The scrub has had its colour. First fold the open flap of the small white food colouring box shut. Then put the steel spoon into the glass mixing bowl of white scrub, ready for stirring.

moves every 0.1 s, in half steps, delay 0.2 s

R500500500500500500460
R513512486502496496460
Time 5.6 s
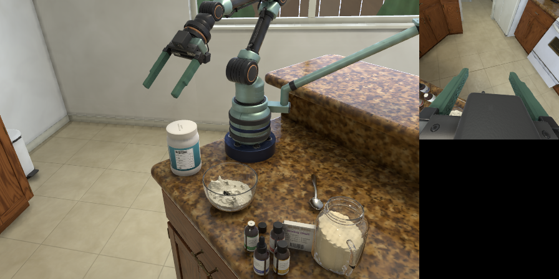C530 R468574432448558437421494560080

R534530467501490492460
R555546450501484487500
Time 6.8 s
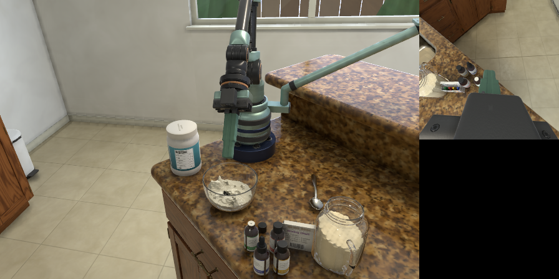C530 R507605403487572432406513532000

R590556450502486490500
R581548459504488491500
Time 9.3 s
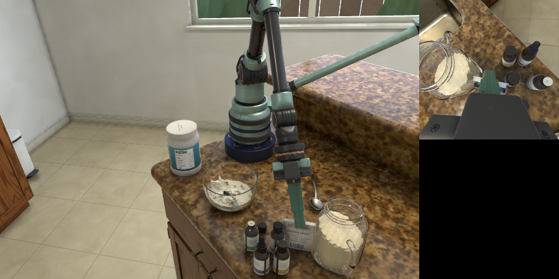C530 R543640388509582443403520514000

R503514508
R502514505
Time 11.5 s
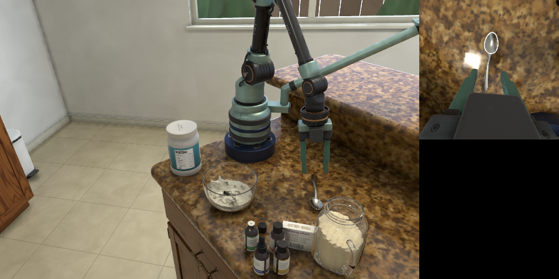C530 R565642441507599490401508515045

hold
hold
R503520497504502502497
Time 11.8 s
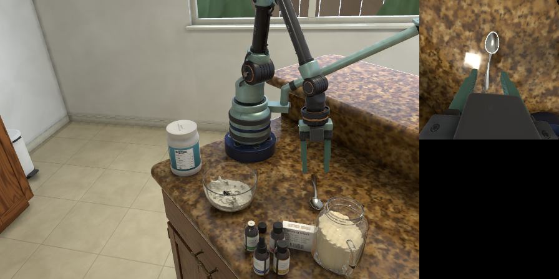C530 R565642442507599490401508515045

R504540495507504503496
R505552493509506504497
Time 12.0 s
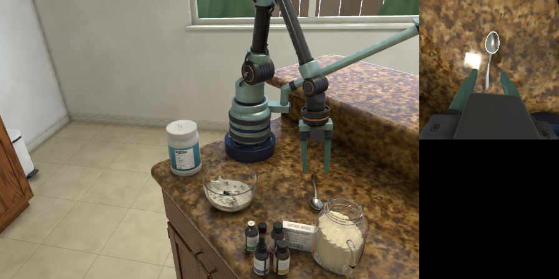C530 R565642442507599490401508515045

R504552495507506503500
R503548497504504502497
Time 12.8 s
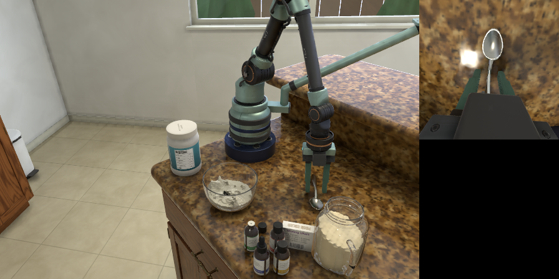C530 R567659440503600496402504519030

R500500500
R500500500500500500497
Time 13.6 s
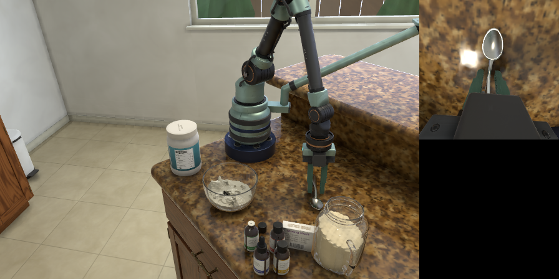C530 R567659440503600496402504519018

hold
R500500500500500500497
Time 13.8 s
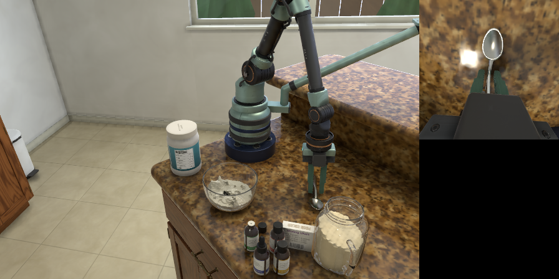C530 R567659440503600496402504519015

hold
R500500500500500500497
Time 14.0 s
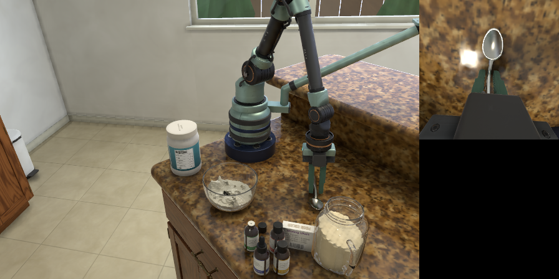C530 R567659440503600496402504519012

hold
R500500500500500500497
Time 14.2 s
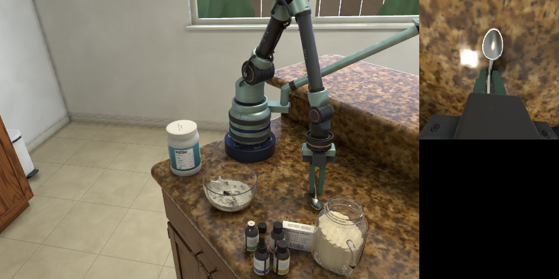C530 R567659440503600496402504519008

hold
hold
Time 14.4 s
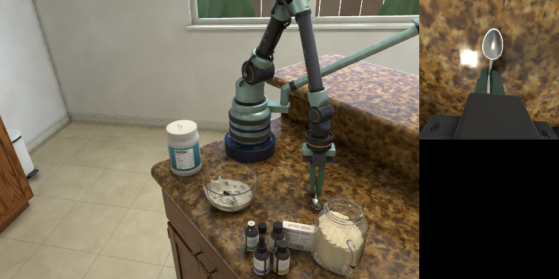C530 R567659440503600496402504519005

hold
hold
R500500500500500500508
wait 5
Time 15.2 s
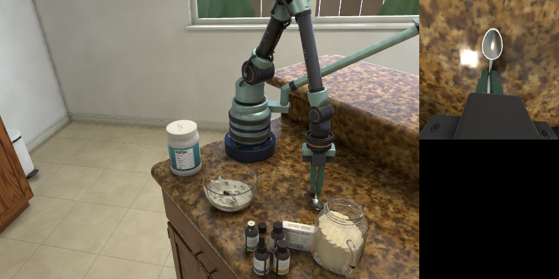C530 R567659440503600496402504519005

R495466502
R487432505502500501500
R469412502505502504500
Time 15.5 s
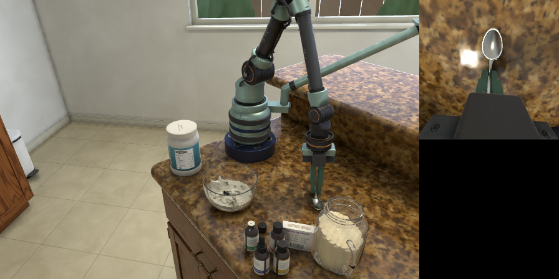C530 R566659440503600496402503519005

R448410499508506506500
R425418497514508508500
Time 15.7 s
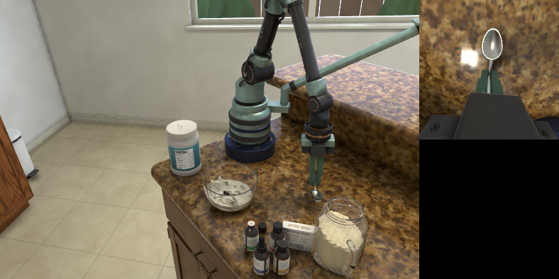C530 R565650441502600496402503519005

R408432496520508509500
R397446501524510506500
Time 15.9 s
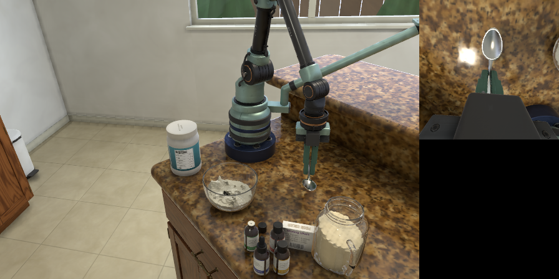C530 R559640441500600499402500522005

R396456509524512504500
R398462514528514501500
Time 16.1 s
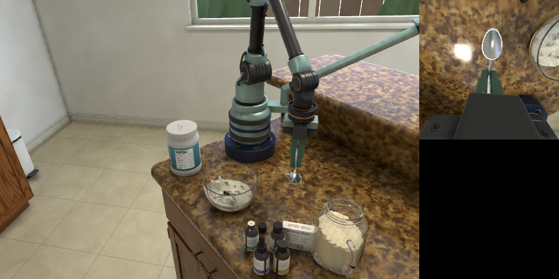C530 R548634440498600507403496525005

R400466513529514498500
R407476514527516492500
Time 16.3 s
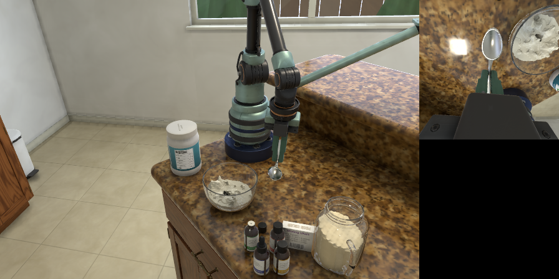C530 R536630441497599516404493528005

R415484509526516492500
R429494503522516490500
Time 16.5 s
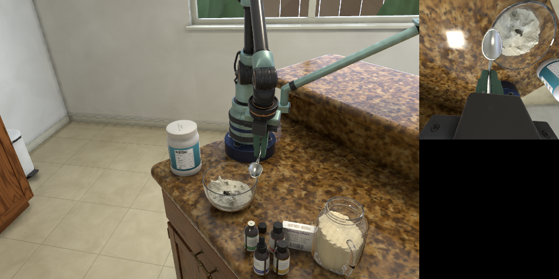C530 R524626442501596526406492533005

R444502499517514492500
R469504497509508495500
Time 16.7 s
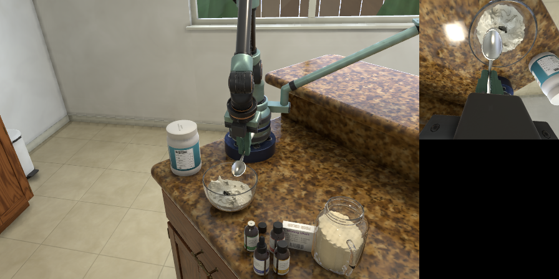C530 R515625443506594535408492538005

hold
hold
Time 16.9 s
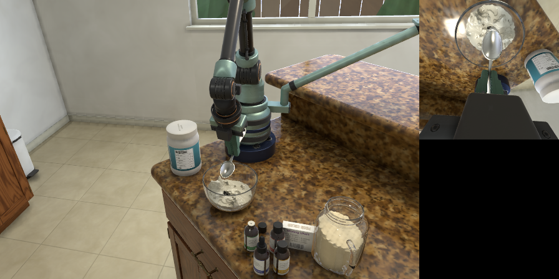C530 R509625443511591539409493542005

hold
R501524498
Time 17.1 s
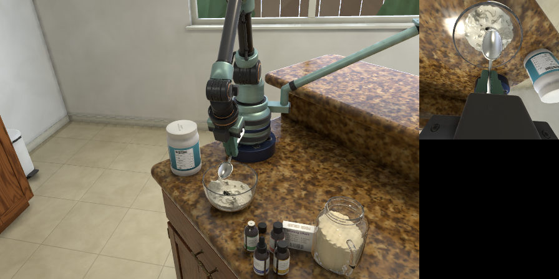C530 R509625443511591539409493542005

R501548498500498500500
R503562499
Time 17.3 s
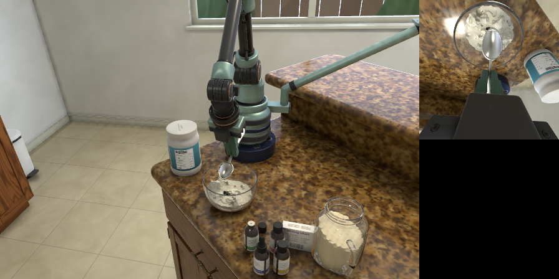C530 R509626443511591539409493542005

R503562499
R503556499
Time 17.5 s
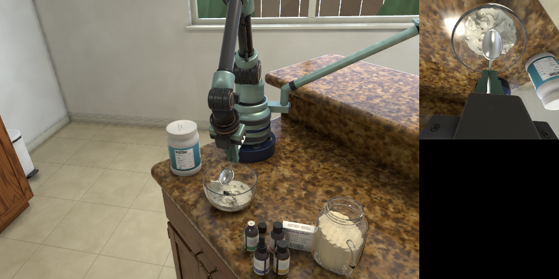C530 R510632443511591540409493541005

R500546500
R498534499
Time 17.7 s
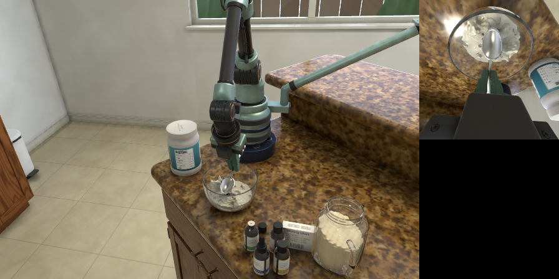C530 R510638443511591540409493541005

R498524499
R501512498
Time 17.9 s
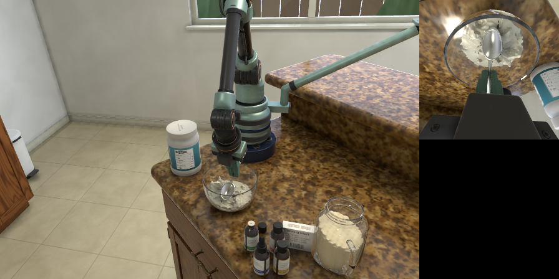C530 R510643443511591540409493541005

hold
hold
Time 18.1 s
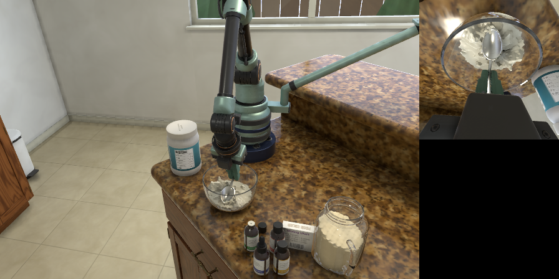C530 R510645443511591540409493541005

hold
hold
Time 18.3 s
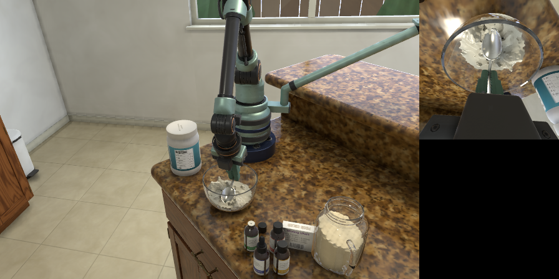C530 R510645442511591540409493541005

hold
hold
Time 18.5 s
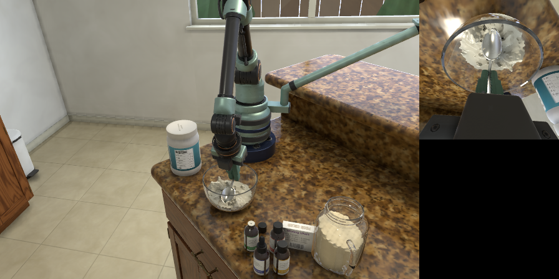C530 R510645442511591540409493541005

R500500500
hold
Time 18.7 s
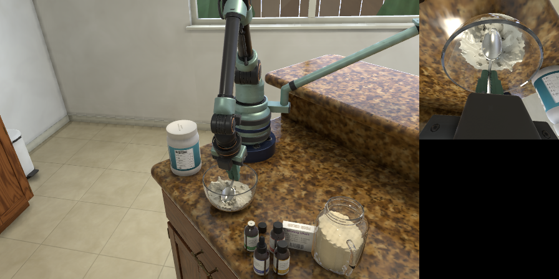C530 R510645442511591540409493541005

hold
hold
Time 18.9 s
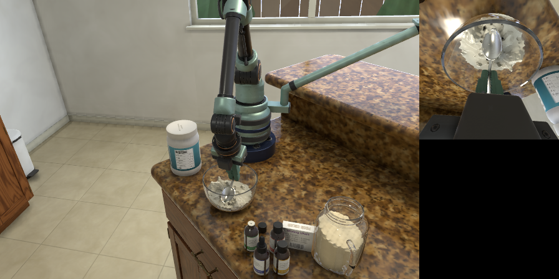C530 R510645442511591539409493541005

R500500500
hold
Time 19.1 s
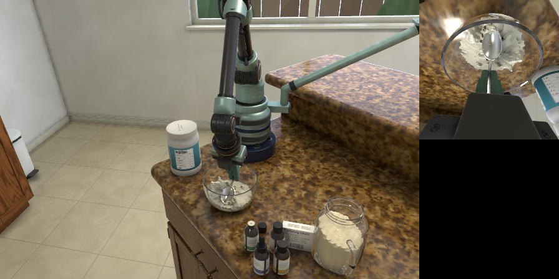C530 R510645442511591539409493541005

hold
hold
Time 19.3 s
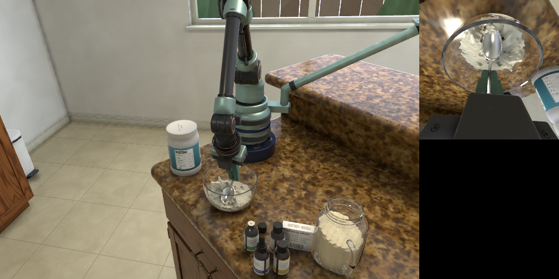C530 R510645442511591539409493541005

hold
R500500500500500500519
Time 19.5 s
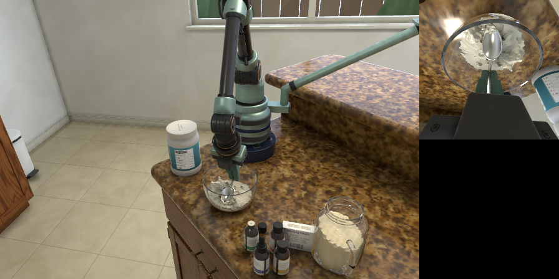C530 R510645442511591539409493541005

hold
hold
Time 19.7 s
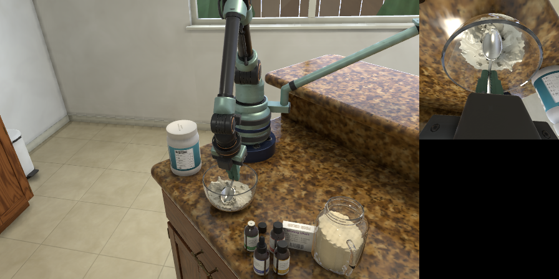C530 R510645442511591539409493541005

hold
R500486500
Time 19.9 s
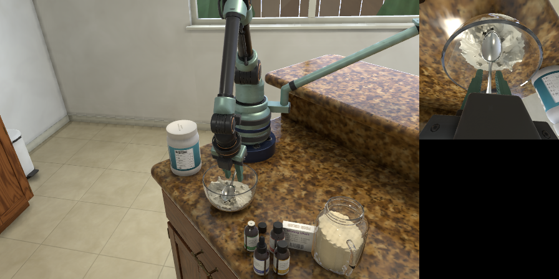C530 R510645442511591539409493541024

R499462502
R501438503500500500508
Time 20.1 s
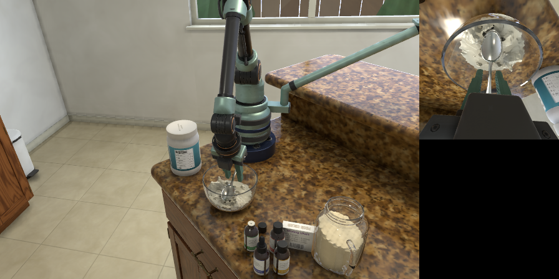C530 R510645442511591539409493541024

R502424501
R500418500500500500511
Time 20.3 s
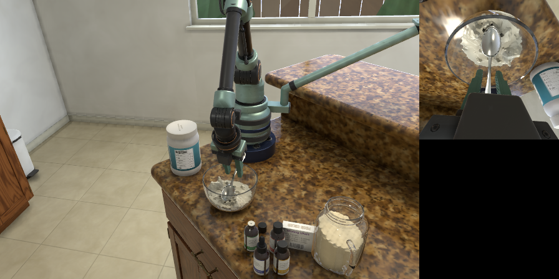C530 R510640443511591539409493541024

R500418500
R500426500501500498507
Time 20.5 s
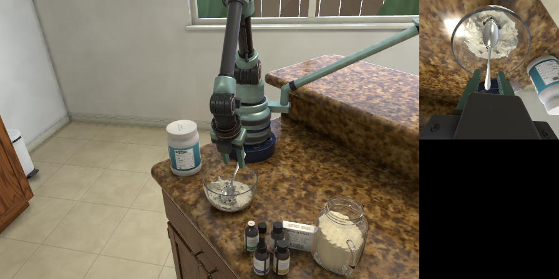C530 R510631442510592539409493541042

R500436500
R499456502
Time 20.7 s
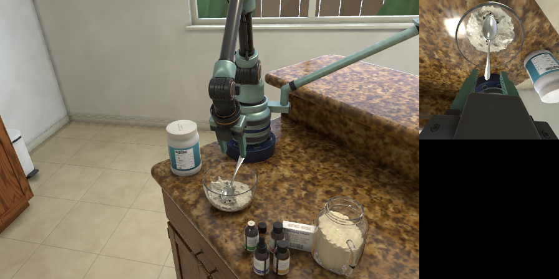C530 R510623443510592539409493541050

R500480500
hold
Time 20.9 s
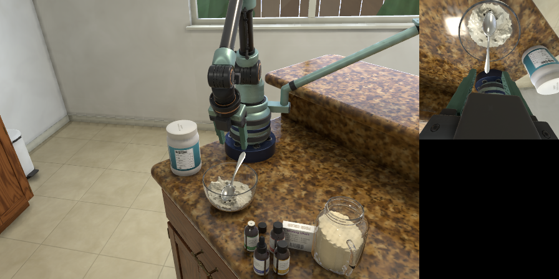C530 R510616442510592539409493541050

R502500501
R502500501500500500500
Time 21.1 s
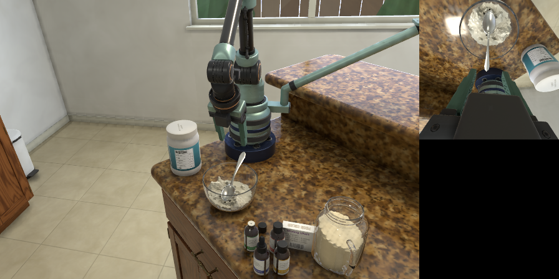C530 R510615443511591539409493541050

hold
hold
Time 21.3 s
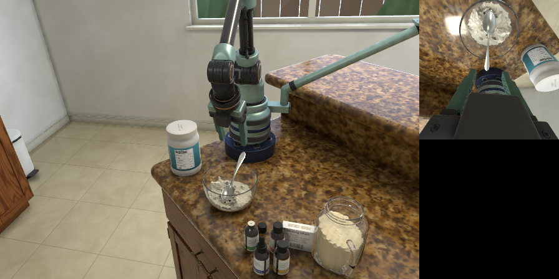C530 R510615443511591539409493541050

hold
hold
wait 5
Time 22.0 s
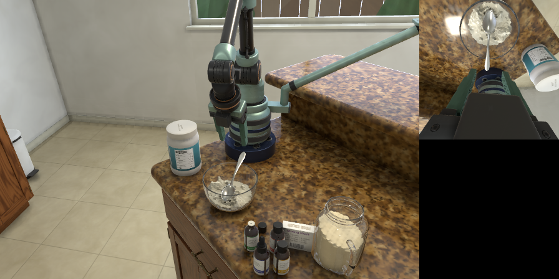C530 R510615443510591539409493541050

hold
hold
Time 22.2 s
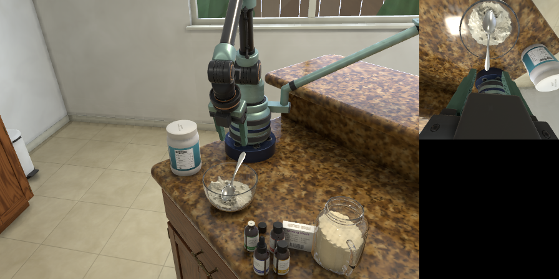C530 R510615443510591539409493541050

hold
hold
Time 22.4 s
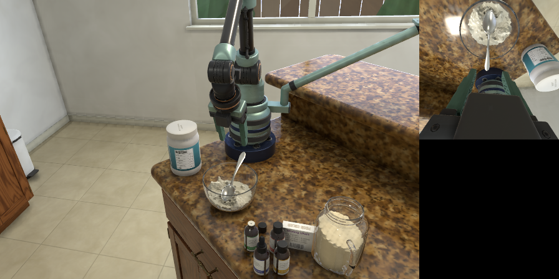C530 R510615443510591539409493541050

hold
hold
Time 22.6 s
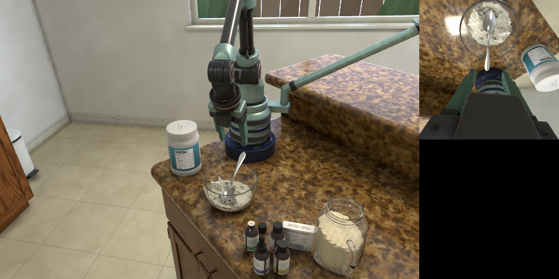C530 R510615443510591539409493541050

hold
hold
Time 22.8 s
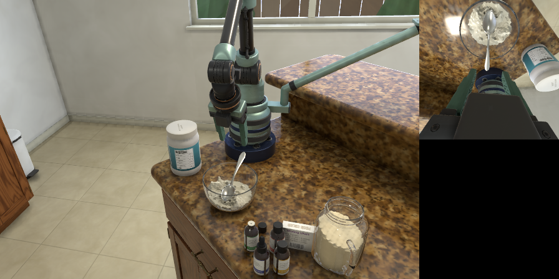C530 R510615443510591539409493541050

hold
hold
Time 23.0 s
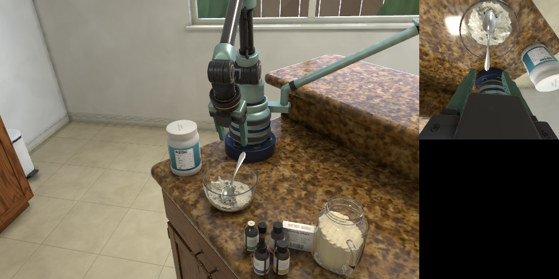C530 R510615443510591539409493541050

done
